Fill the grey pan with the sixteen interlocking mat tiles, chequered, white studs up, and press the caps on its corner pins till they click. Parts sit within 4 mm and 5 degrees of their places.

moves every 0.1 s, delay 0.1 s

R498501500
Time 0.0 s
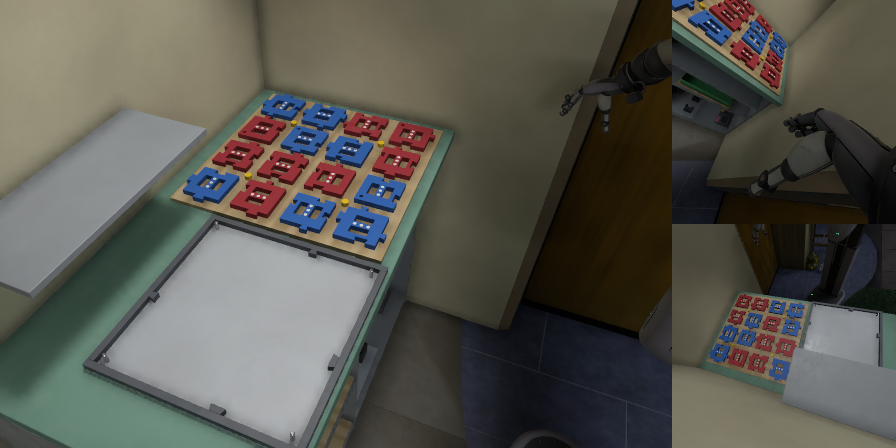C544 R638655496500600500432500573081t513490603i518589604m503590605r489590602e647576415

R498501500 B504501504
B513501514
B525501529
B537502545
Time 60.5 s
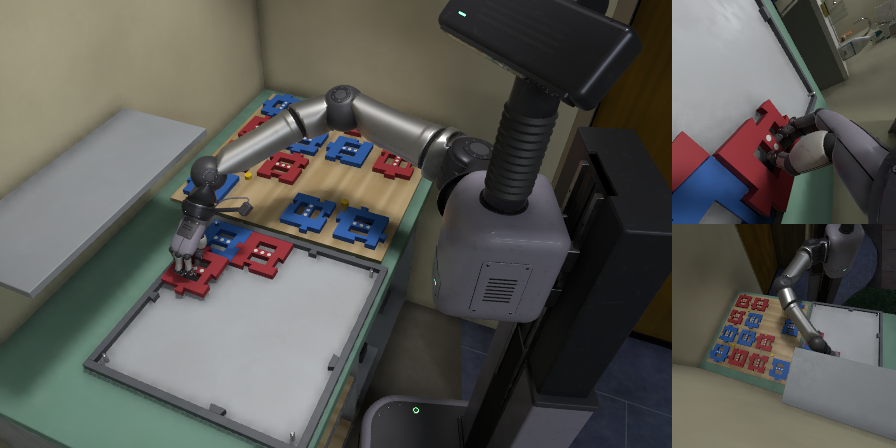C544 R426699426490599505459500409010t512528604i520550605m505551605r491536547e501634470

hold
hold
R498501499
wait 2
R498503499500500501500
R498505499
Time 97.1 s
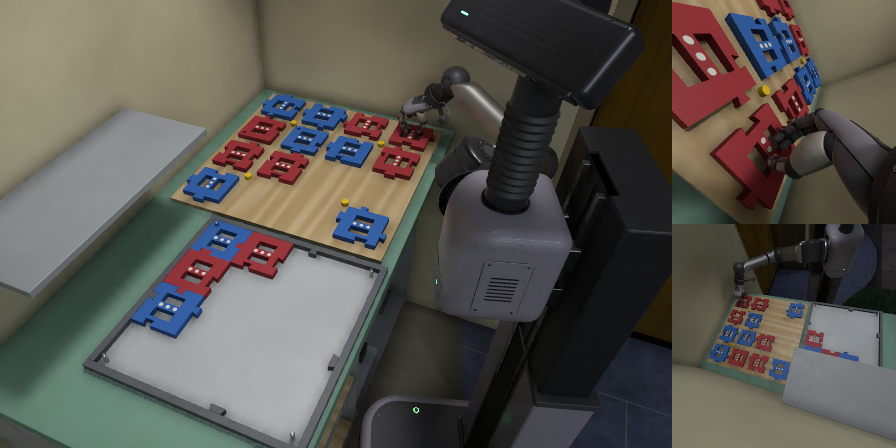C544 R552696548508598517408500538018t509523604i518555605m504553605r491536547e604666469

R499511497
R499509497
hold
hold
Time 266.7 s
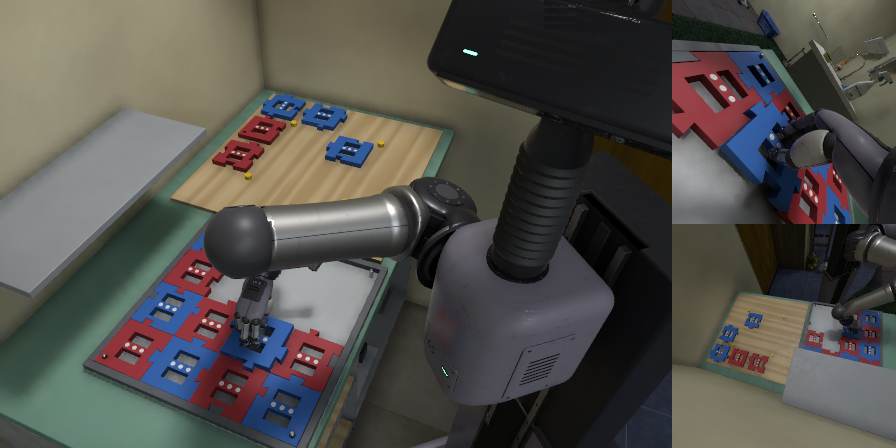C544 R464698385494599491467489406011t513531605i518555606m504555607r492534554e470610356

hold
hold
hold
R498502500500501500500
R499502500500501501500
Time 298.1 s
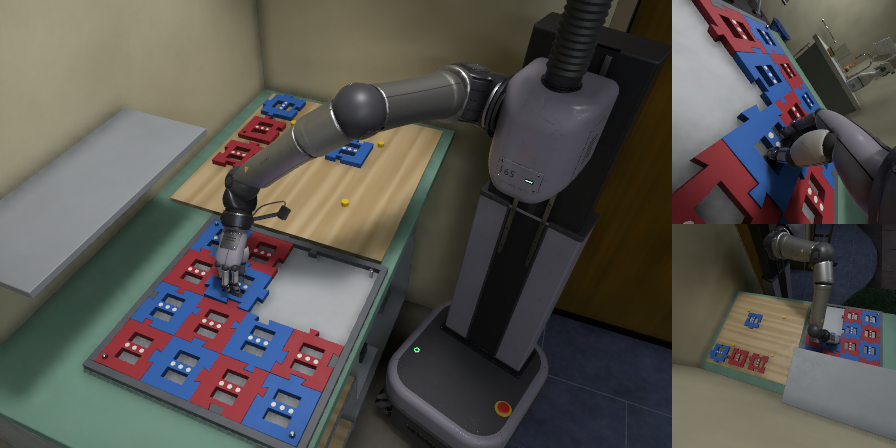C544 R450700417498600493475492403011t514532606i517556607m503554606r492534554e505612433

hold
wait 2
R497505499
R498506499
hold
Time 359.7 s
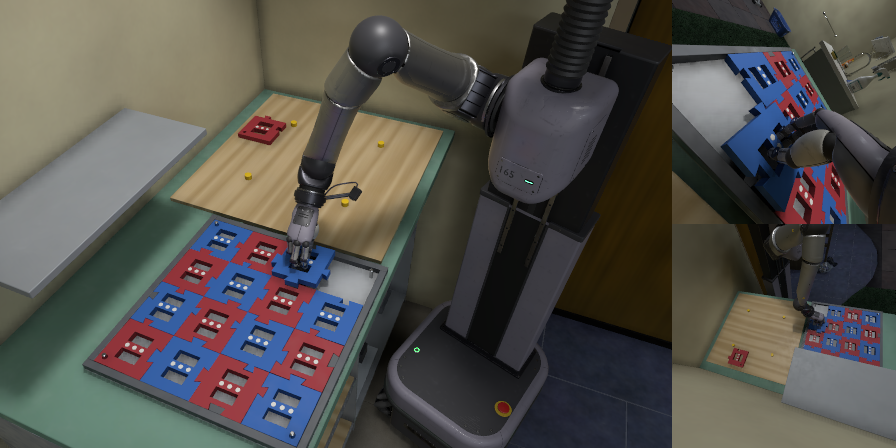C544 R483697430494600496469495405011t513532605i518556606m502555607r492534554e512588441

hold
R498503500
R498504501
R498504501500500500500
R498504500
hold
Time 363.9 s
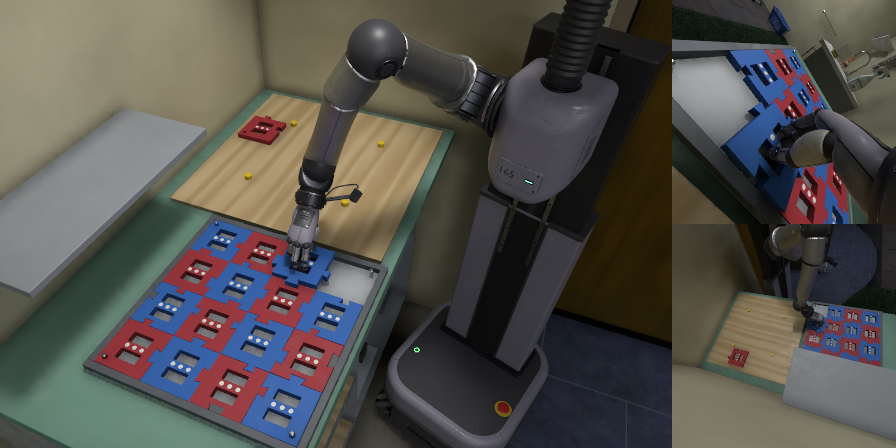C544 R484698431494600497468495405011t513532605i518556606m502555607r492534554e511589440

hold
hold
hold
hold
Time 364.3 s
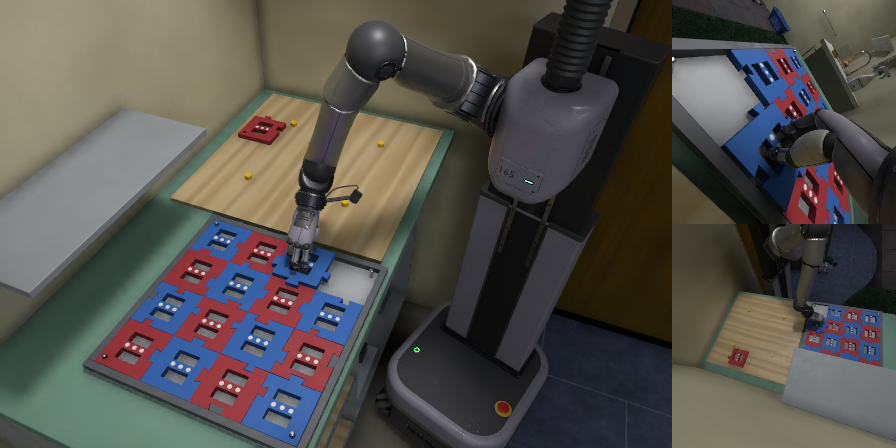C544 R484699431494600497468495405011t513532605i518556606m502555607r492534554e511590440

R498503500
R498504500
R498506500
R498506500501500501500
R498507500
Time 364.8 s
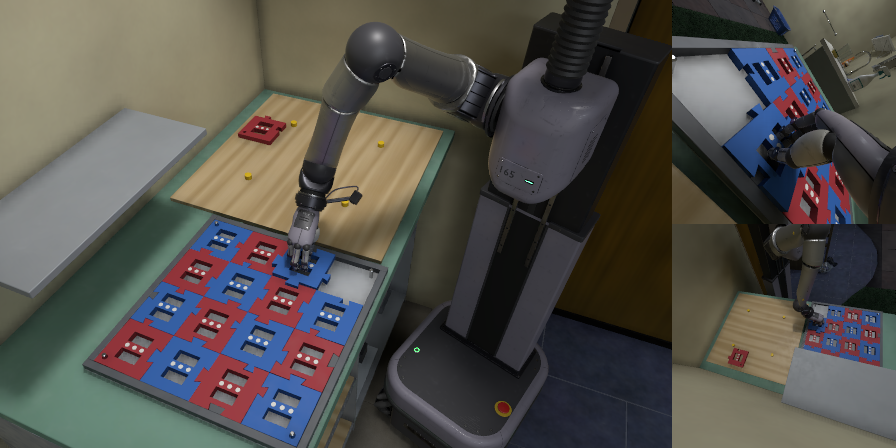C544 R484700431494600497468495405011t513532605i518556606m502555606r492534554e510591440

R498507500
R498508500
R497508499
hold
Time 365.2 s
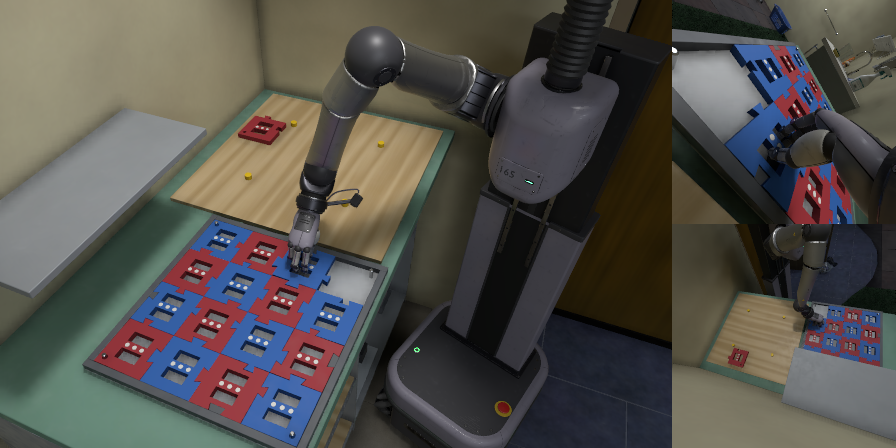C544 R484701431493600497468495405011t513532605i518556606m502555606r492534554e510592439

hold
hold
Rt500495500i500503500m500501500
Rt499489500i500505500m500502500
R498504500t499486500i500507500m500503500
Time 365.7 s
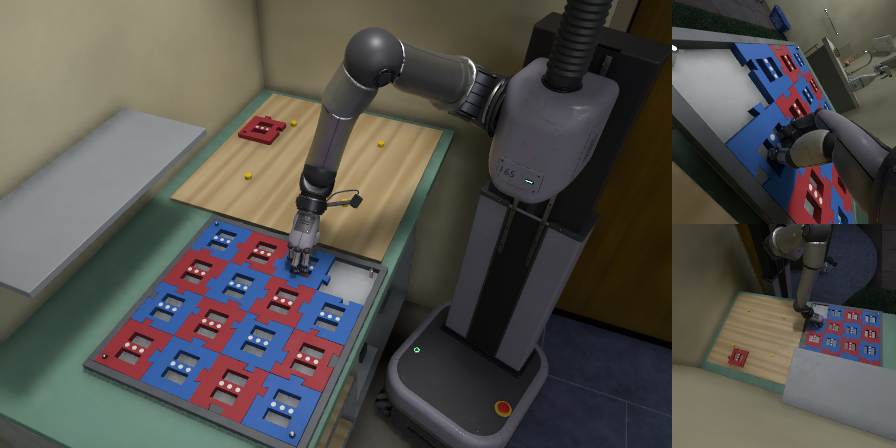C544 R483701431493600497468495405014t513529605i518557606m502556606r492534554e510592439

R498504500t499493500i500503500m500503500
Rt500501501i500499500
R499503500t500504501i500497500m499504501
Ri500497500m499504502
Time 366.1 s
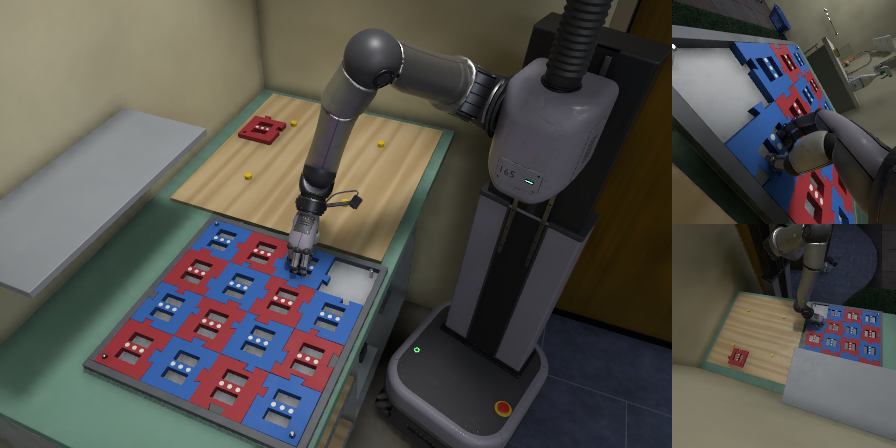C544 R483702431493600497468495405021t513524606i518560606m502556606r492534554e510592439

R498504499t499503500m499502502
Rt499502500m500500502
Rm500498501
Rm501497499
Rm501496498
Rm501499498
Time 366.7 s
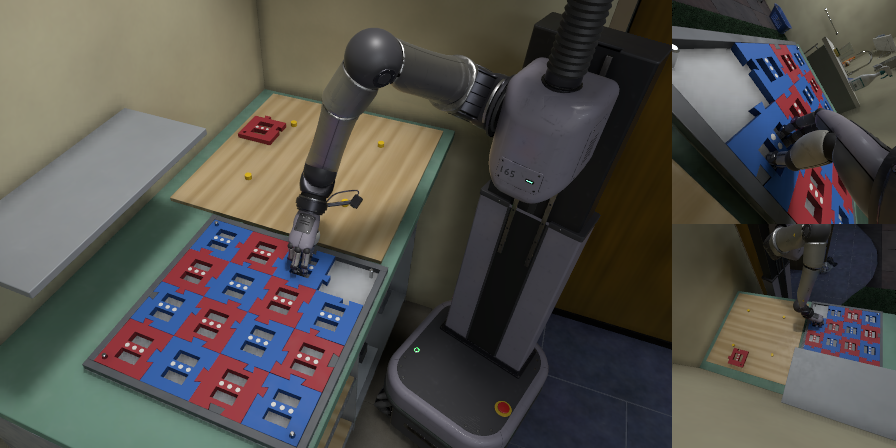C544 R484701431493600498468495405019t512526606i518558606m502556608r492534554e510592439

hold
R498503500m500500498
R498501500
R498498500t500502500m499499499
R498493499m499498500
R499490499t501501500m499498501
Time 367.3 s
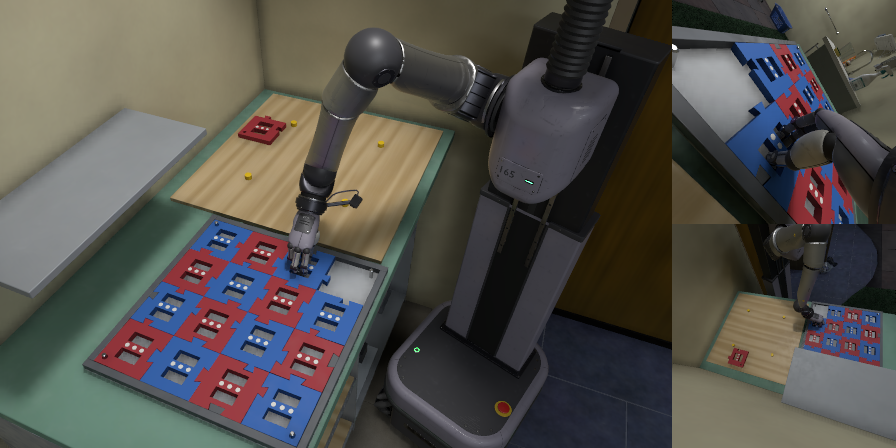C544 R483701431493600498468496405018t512527606i518558606m502557605r492534554e510591439

R499488499t501500500m500498501
R497490501500502500500t501500500m501500501
R493492505500505500500i500501500m501502500
R489493511500510500500m501502499
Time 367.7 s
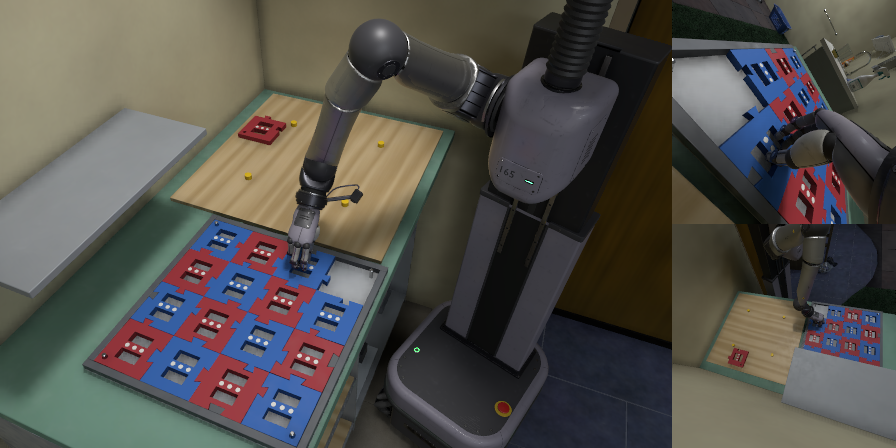C544 R483697431493600498467495406017t513528606i518558606m502555607r492534554e512588440

R484492516499514500500i499501499m501502499
R480492522499519500500
R478493527499522500500
R478495530500523500500i500501500
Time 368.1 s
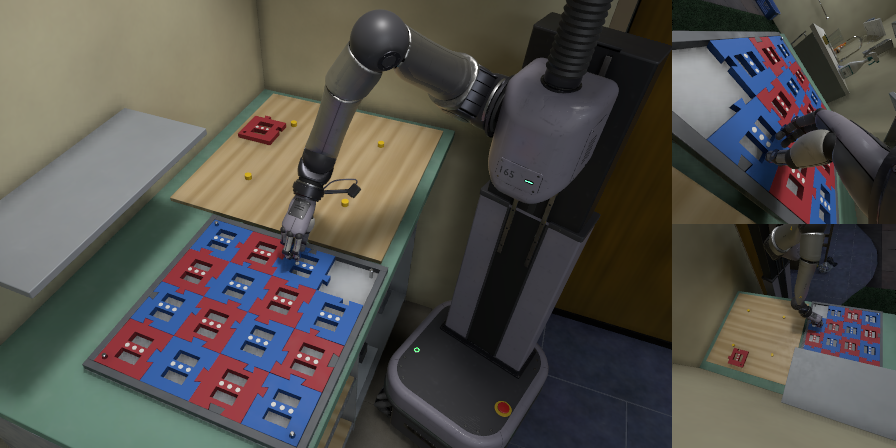C544 R479694436492600498452495412018t513528606i518559605m503557606r492534554e512585444

R479496532500524500500
R479497533500524500500
R479498534500525501500
R478500535500525501500
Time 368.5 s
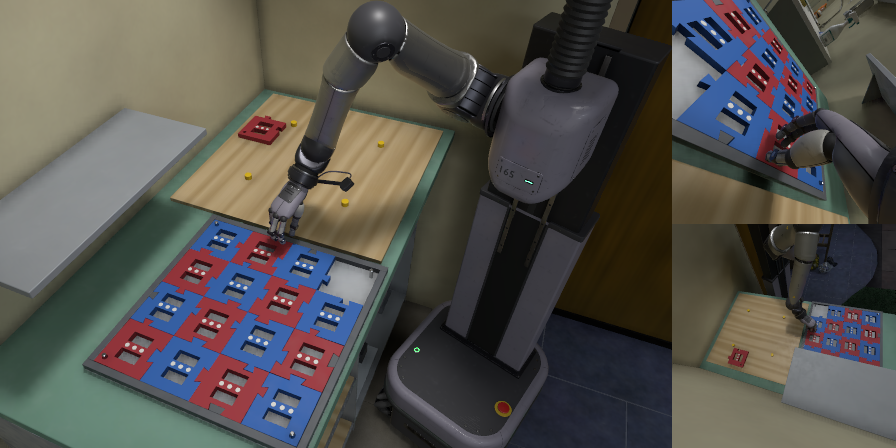C544 R472692447492600500431494428018t513528606i518560605m503558606r492534554e510584448

R478502536500525501500
R478502536500525500500
R479502537500525500500
R481502537500524500500
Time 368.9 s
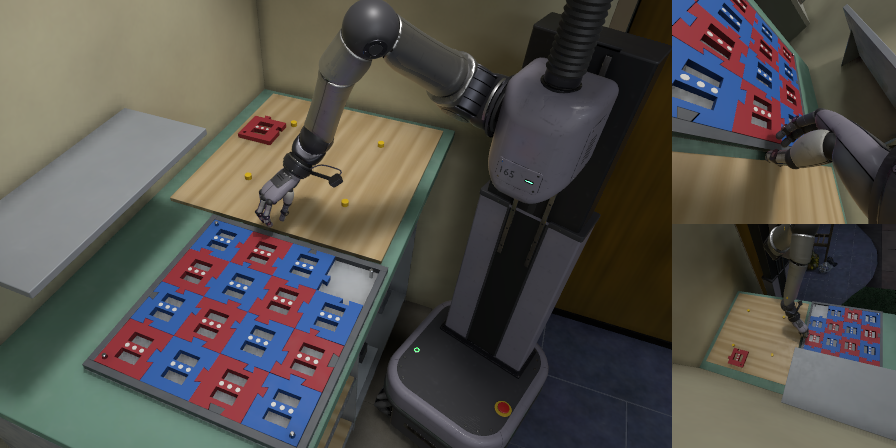C544 R466692459491600502413494450018t513528606i518560605m503558606r492534554e508585451

R482502538500524501500
R483502538500524501500
R484501539500525501500
R485501539500525501500
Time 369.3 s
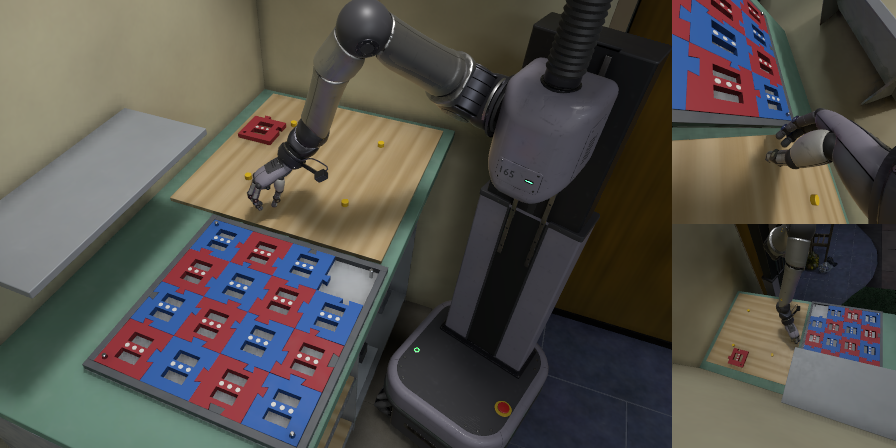C544 R461692471492600504403493476018t513528606i518560605m503558606r492534554e506586454

R485501539500525501500
R485503538500525500500
R485503538500525500500
R486503538501524500500
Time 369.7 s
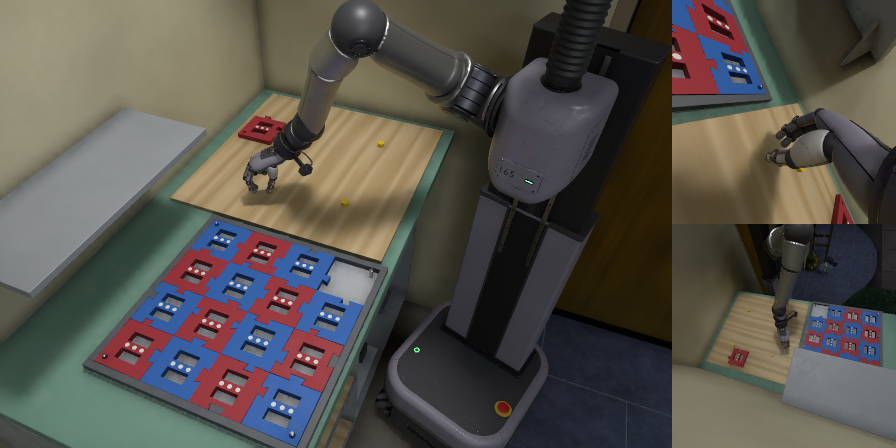C544 R457692482492600506400492500018t513528606i518560605m503558606r492534554e504587456

R488503539501524501500
R490503539501524501500
R490502540501525501500
R490502540500525500500
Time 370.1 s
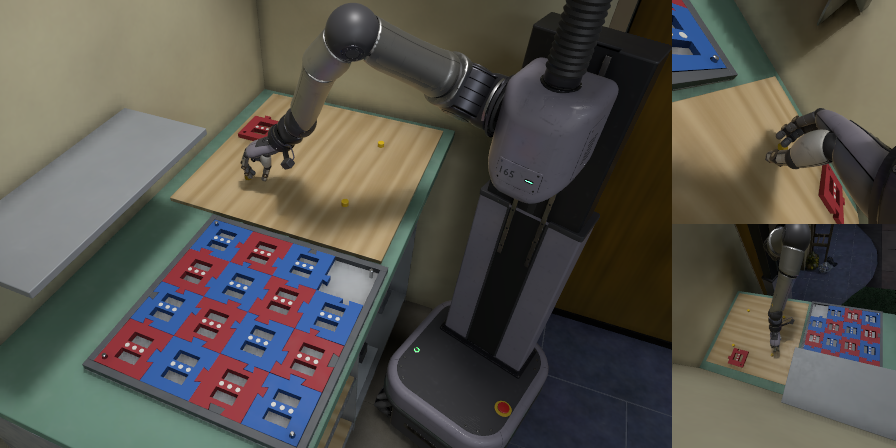C544 R453692497494599509405491531018t513528606i518560605m503558606r492534554e501591458

R491502540500525500500
R492502539500525500500
R492502539501525500500
R492502538501524500500
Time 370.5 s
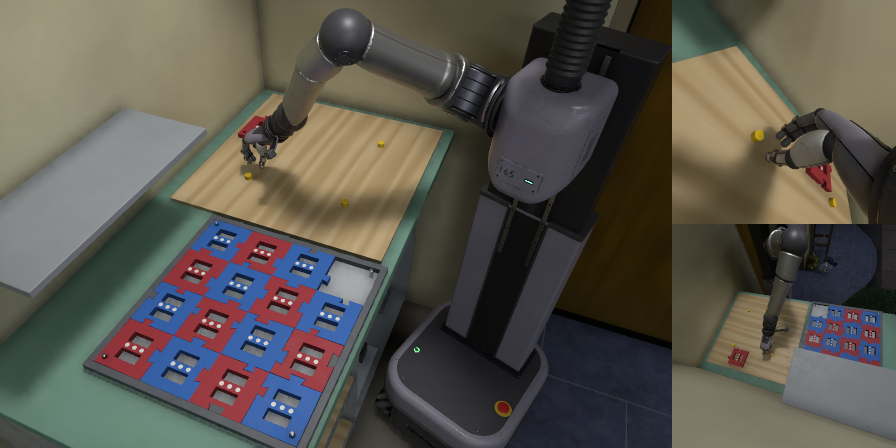C544 R451692510496599510418491556018t513528606i518560605m503558606r492534554e499594460

R493502538501524500500
R494502537501524501500
R495501537501525500500
R495501536501525500500
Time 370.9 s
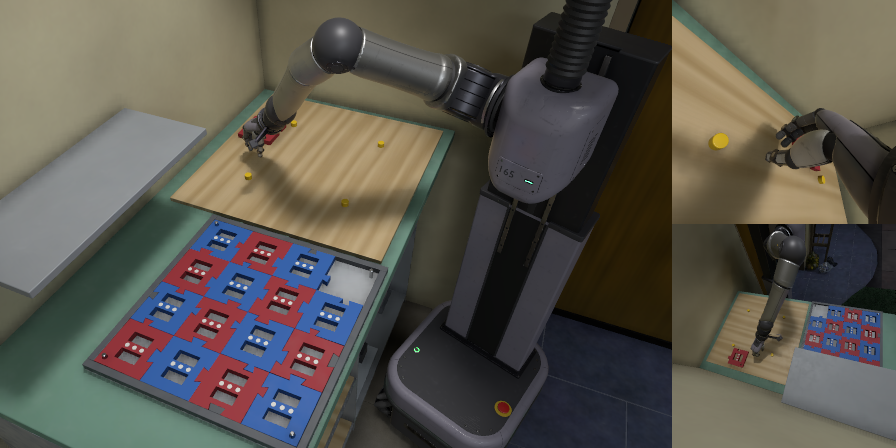C544 R449692522499599511436491576018t513528606i518560605m503558606r492534554e496600462

R495501534501525500500
R496501533501524500500
R497501533501524500500
R498502531501524500500
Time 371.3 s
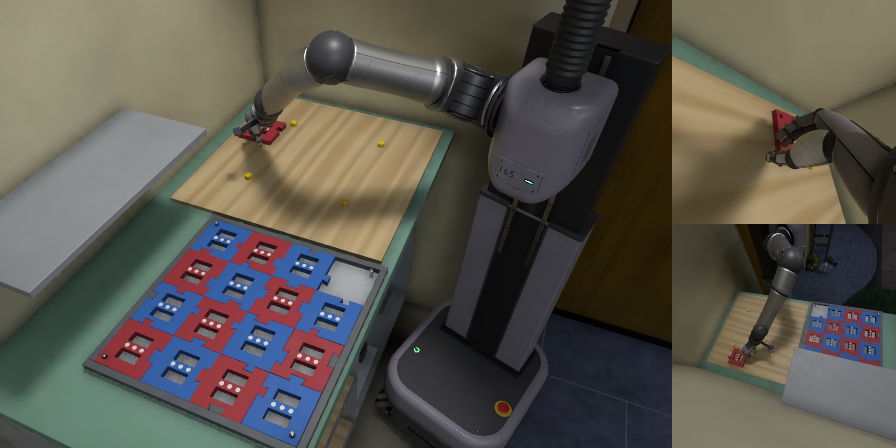C544 R449691533502599512460490591018t513528606i518560605m503558606r492534554e493606465

R498504530501525500500
R497505528501525500500
R495505527501525500500
R495505526501524500500e496514517
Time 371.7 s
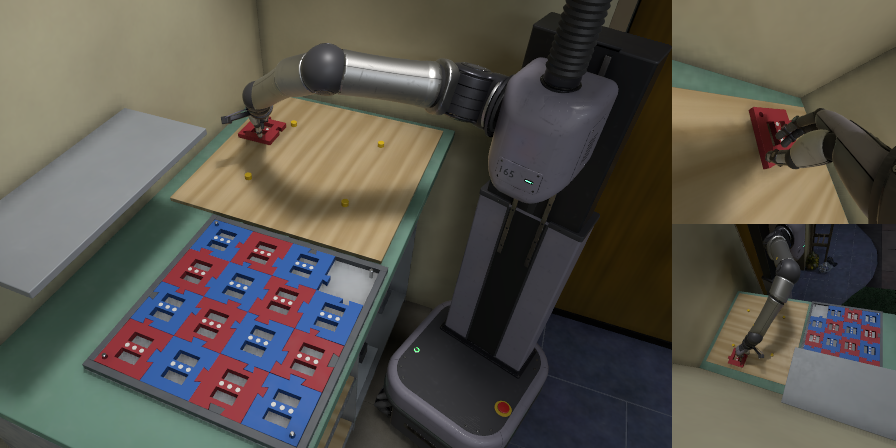C544 R449692543505599512486489598018t513528606i518560605m503558606r492534554e491615469

R495504524501524500500
R495504522501523500500
R495504520500522500500
R493505518500519500500
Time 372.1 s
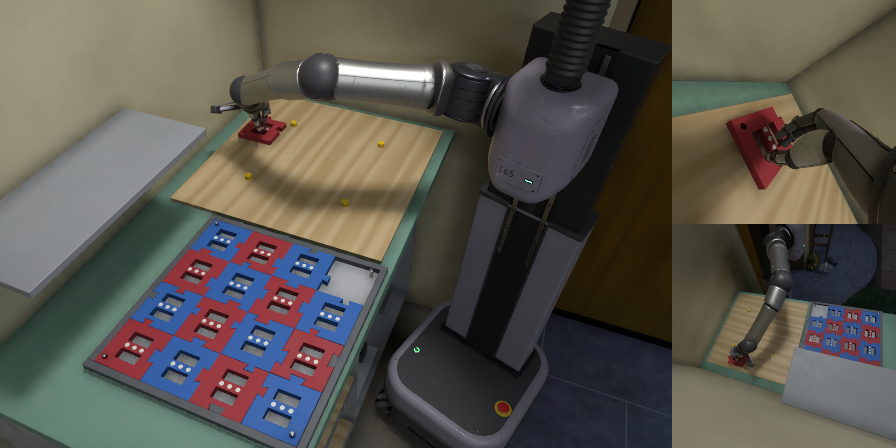C544 R448692551508599511513488598018t513528606i518560605m503558606r492534554e490622478

R493506515500516500500
R493507510500511499500
R494508506
R494508502
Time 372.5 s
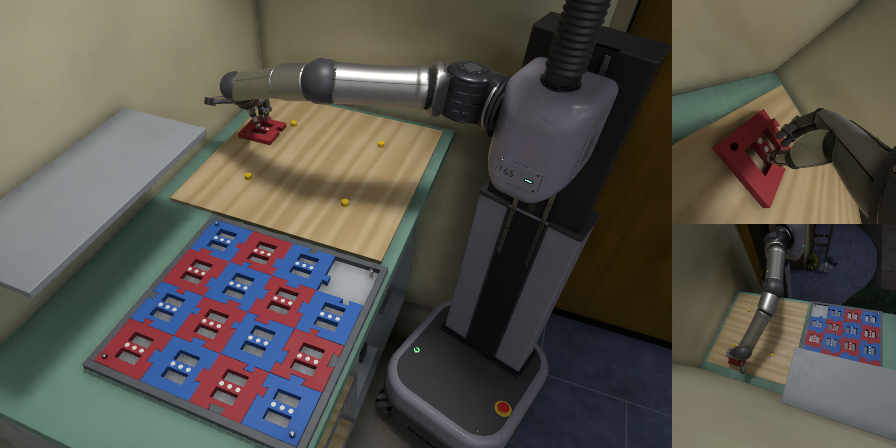C544 R447693555510599509530488595018t513528606i518560605m503558606r492534554e491629487

R494508501
R495507500500500500500
hold
hold
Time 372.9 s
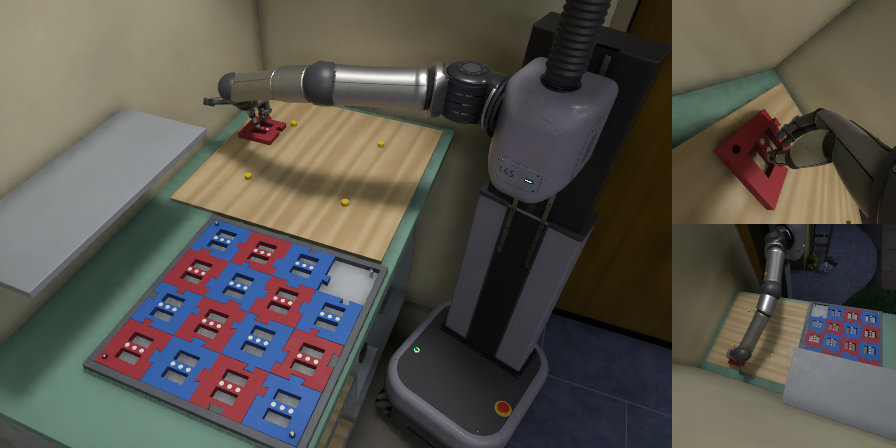C544 R447694555510599509531488594018t513528606i518560605m503558606r492534554e491630487

hold
Rt500503499i500501500m500503500
Rt500503498
hold
